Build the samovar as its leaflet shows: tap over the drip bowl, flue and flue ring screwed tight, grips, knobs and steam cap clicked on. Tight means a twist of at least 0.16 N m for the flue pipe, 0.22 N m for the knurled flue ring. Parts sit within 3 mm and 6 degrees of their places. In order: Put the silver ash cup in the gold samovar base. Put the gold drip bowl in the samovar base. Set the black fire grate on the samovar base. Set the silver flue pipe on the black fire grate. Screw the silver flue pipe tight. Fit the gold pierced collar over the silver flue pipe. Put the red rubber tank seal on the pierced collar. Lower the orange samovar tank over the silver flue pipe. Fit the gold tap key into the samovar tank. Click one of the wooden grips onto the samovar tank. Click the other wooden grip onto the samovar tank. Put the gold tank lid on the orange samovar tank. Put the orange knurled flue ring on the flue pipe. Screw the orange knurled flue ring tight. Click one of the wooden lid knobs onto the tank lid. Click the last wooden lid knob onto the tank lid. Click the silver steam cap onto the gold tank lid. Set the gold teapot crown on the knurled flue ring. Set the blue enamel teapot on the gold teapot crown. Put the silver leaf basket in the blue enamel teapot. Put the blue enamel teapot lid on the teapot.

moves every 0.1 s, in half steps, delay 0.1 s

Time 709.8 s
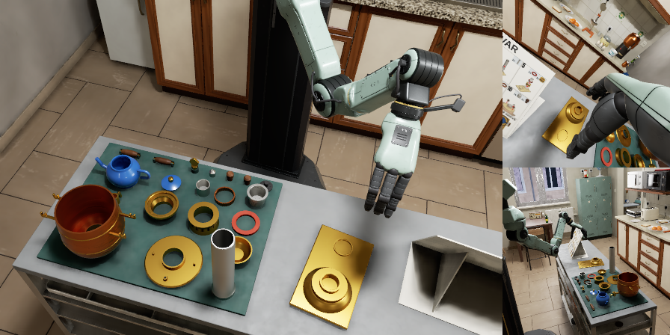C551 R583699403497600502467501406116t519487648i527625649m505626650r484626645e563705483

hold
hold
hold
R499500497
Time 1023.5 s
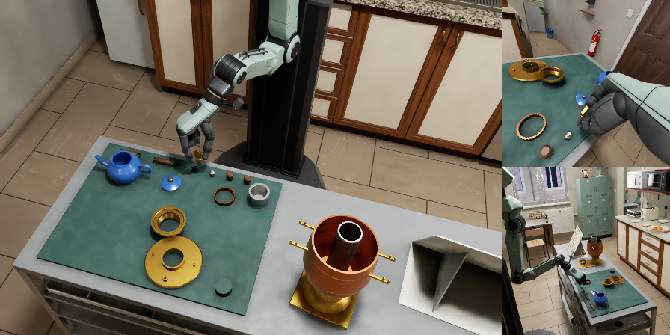C551 R473750466510595471405500470005t519540648i521573650m508554576r487552567e533726567

R563460464
R569464460
R572472457501502498500
R572480457
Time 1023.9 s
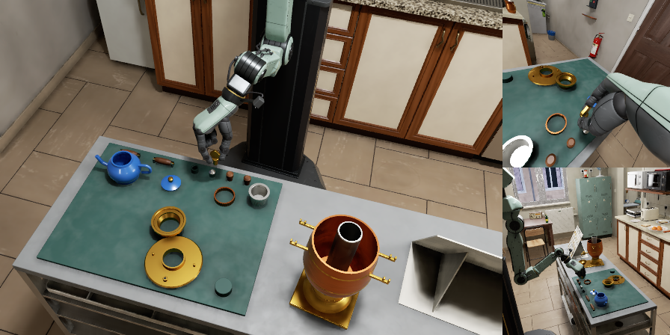C551 R486741458509595471404500470005t519540648i521573650m508554576r487552567e528727563

R570482456501502498500
R571482454
R572482452499502497500
R572482452
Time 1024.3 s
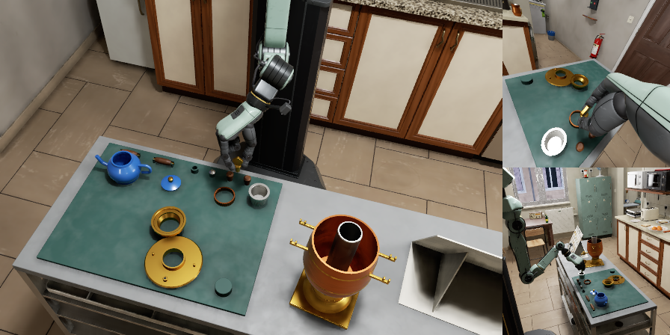C551 R502737448509595471404500473005t519540648i521573650m508554576r487552567e526727553

R572482452500502500500
R572484452
R572482452501502498500
R573480453501502498500
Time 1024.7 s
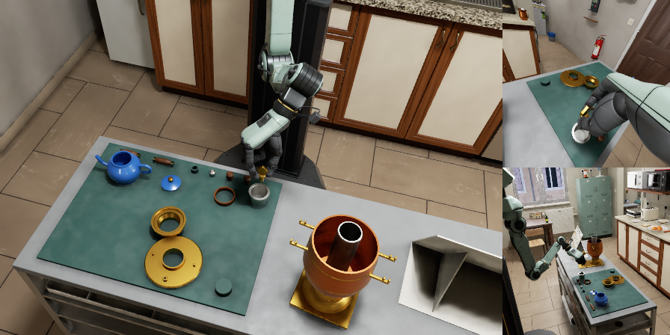C551 R520733436508595470403500475005t519540648i521573650m508554576r487552567e530725536

R571480454501502498500
R568480455
R568484455501502498500
R568486455500504500500
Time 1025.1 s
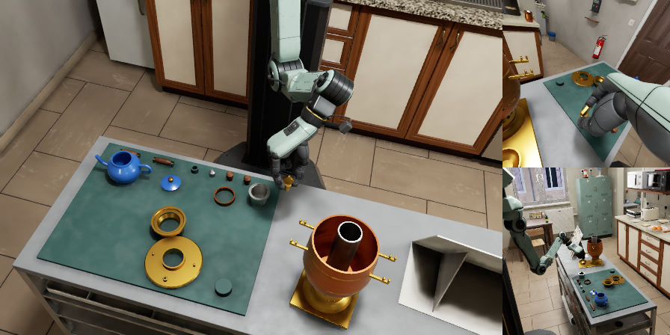C551 R534729427508595470403500477005t519540648i521573650m508554576r487552567e535722525

R571488454498506499500
R572492457498510499500t503512497
R569492458501514498500
R566492456501514498500
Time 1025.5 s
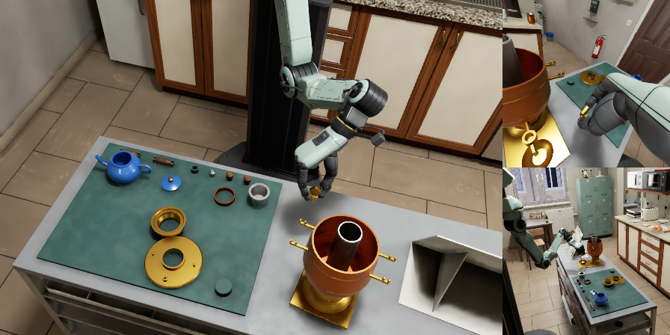C551 R552727415505595470401500484005t520540648i521573650m508554576r487552567e547714510

R559494456500512500500
R554498458500510500500
R546500462500508500500
R535502469500508500500
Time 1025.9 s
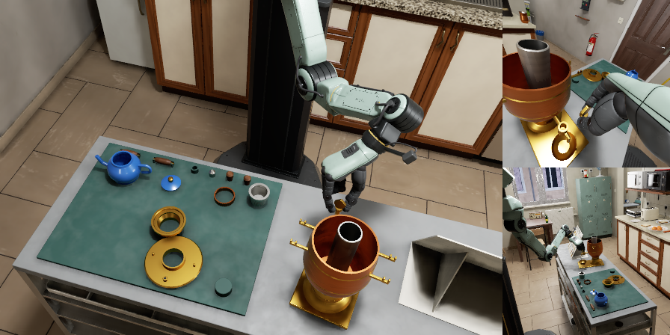C551 R563726407502595470400500493005t520540649i521573650m508554576r487552567e554707502

R524502477500506500500
R517502483
R510502491501500498500
R503500497
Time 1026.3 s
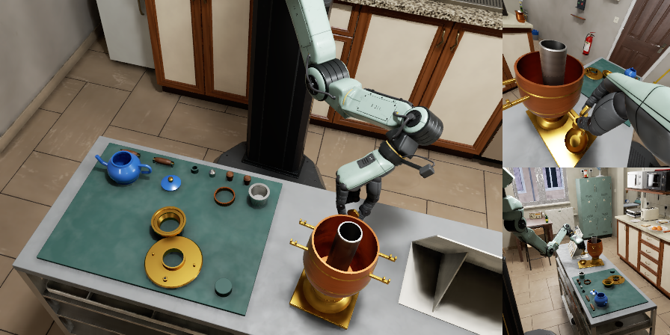C551 R570727400500595470400499497005t520540649i521573650m508554576r487552567e559701495

R501500498
R500500500500500500500
hold
R500498500
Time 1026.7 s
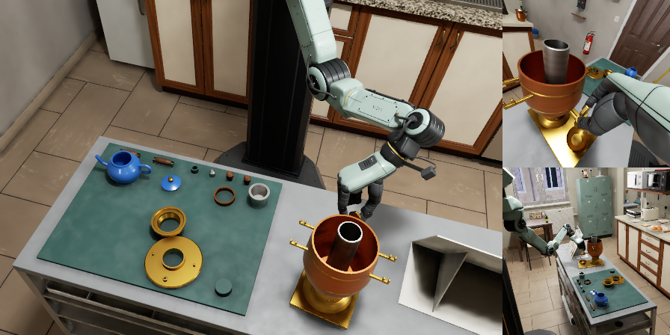C551 R570727400501596471400500497005t520540649i521573650m508554576r487552567e559701495

hold
R500500500
R500502500501498503500
R501502498500496504500
R501502498500496506500
R499504497500496504500
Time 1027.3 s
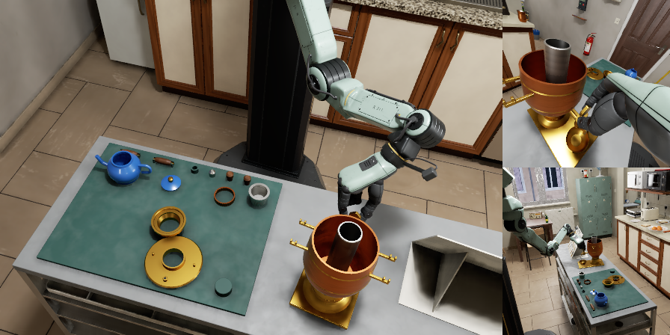C551 R570727400499596471400498496005t520540649i521573650m508554576r487552567e559701495

R498506499
R498508499
R500508500
R500508500
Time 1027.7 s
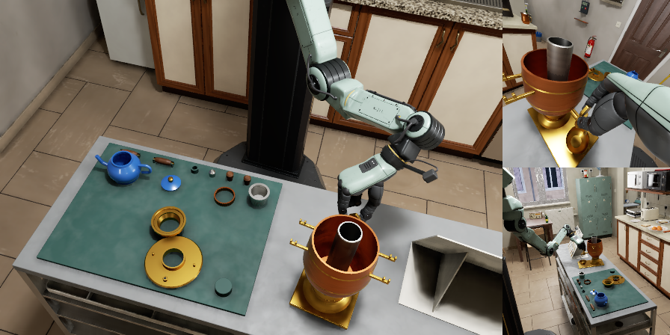C551 R570729400498596471400496494005t520540649i521573650m508554576r487552567e559701495

R500508500
R500508500
R500508500
R500508500t501512497i502486496
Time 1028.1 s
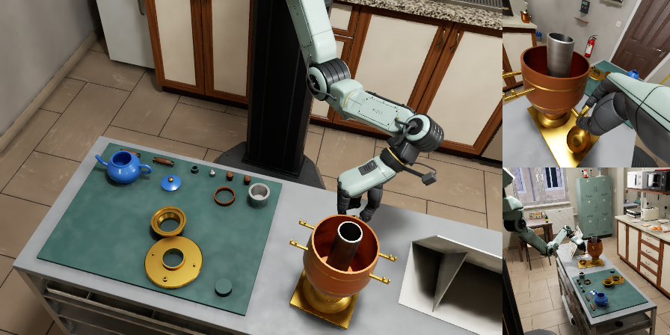C551 R570731399498596471400496494005t520540649i521573650m508554576r487552567e559701496

R500506500
R500504500
hold
hold
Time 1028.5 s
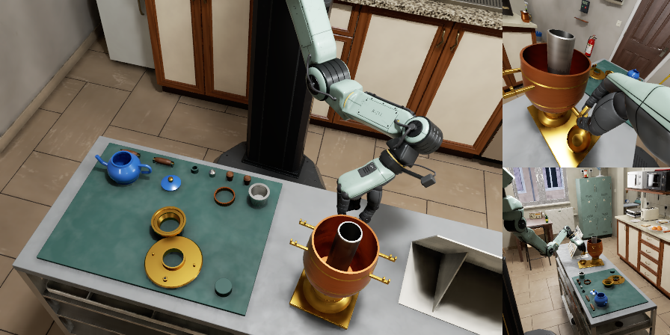C551 R570732399498596471400496494005t520539649i521573650m508554576r487552567e559702496

R499500502
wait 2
R500500500
R500502500
hold
